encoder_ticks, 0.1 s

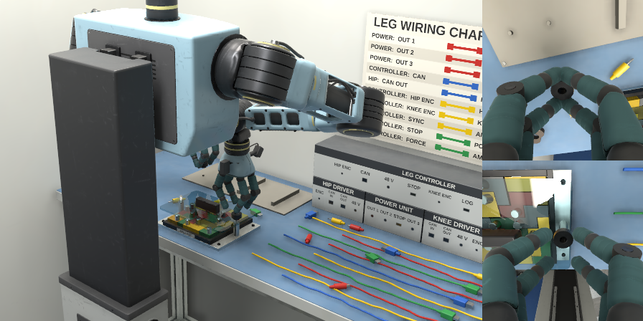R joints 66 17 -104 113 -120 80 11, 282 8 94, 0 1 -100, 0 -100 -1, 20, tips 19 -18 131, 19 18 131, -19 18 131, -19 -18 131. L joints 76 56 -105 102 -105 65 -53, 440 260 89, 1 0 -100, -23 -97 -1, 0, tips 19 3 130, 19 -6 131, -19 -5 130, -19 4 130. Torso joints 853. Base. Camera -854 -944 787, 72 59 -37, 64 -77 1
2801,2247,865,3338,685,2964,2176,20,19,-18,131,19,18,131,-19,18,131,-19,-18,131,2911,2691,853,3210,849,2793,1442,0,19,3,130,19,-6,131,-19,-5,130,-19,4,130,853,0,0,2048

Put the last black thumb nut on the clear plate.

2802,2247,866,3339,687,2965,2176,20,19,-18,131,19,18,132,-19,17,131,-19,-17,131,2883,2739,841,3386,766,2819,1879,0,18,-22,113,19,30,101,-19,31,101,-19,-31,101,852,0,0,2048
